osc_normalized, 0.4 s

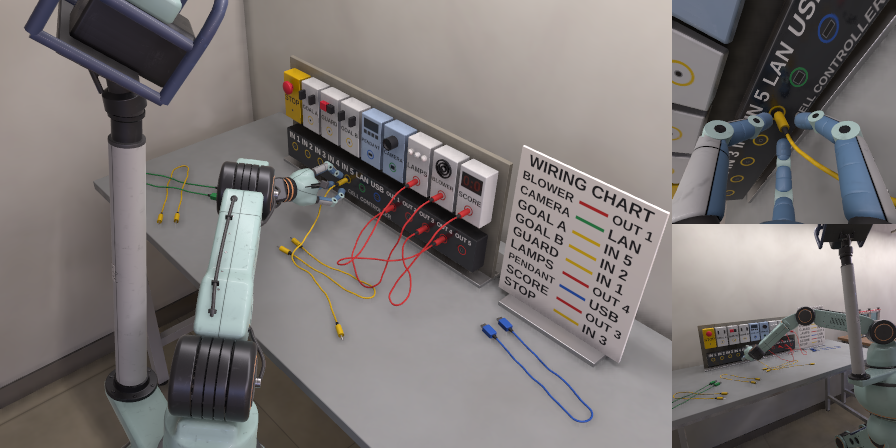R 562 567 76, 95 9 -29, -29 -3 -96, 30, tips 0 -23 146, 20 11 146, -20 11 146. Base. Camera -272 -687 1044, 45 67 -59, 83 -56 -1

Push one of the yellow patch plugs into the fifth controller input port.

[-0.021, 0.000, -0.008, 0.013, -0.085, 0.012, 0.58, 0.000, 0.000, 0.000, 0.000, 0.000, 0.000, 0.000, 0.000, 0.000, 0.000, 0.000, 0.000]
